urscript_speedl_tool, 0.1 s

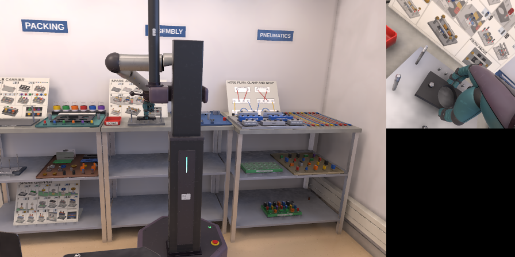R -304 431 1928, 2 100 -1, -16 1 99, 52, tips 15 12 124, 24 79 125, 6 79 125, -10 43 56, -22 42 51. Base. Camera 472, 1 25 97, 100 -3 0

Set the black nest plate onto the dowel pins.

speedl(in_tool([0.001, 0.000, 0.021, 0.00, 0.00, 0.00]), a=5)
rq_move(156)
set_thumb([0.000, 0.000, 0.000])
set_index([0.000, 0.000, 0.000])
set_middle([0.000, 0.000, 0.000])
set_ring([0.000, 0.000, 0.000])
set_little([0.000, 0.000, 0.000])
set_base([0.000, 0.000, 0.00])
